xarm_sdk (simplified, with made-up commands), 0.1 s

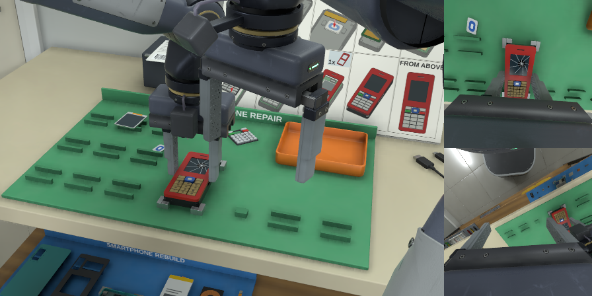R 373 56 181, 0 0 -100, 0 100 0, 110. L 459 225 36, 0 -1 -100, 41 -91 1, 52. Camera -16 -212 468, 66 53 -52, 64 -77 2
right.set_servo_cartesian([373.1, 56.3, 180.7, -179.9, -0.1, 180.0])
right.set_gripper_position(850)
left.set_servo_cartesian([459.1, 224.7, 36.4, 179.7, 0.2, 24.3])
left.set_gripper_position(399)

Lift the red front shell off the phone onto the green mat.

right.set_servo_cartesian([373.0, 56.5, 180.9, -180.0, 0.0, 180.0])
left.set_servo_cartesian([459.4, 224.4, 38.4, 179.7, 0.2, 24.3])
left.set_gripper_position(330)
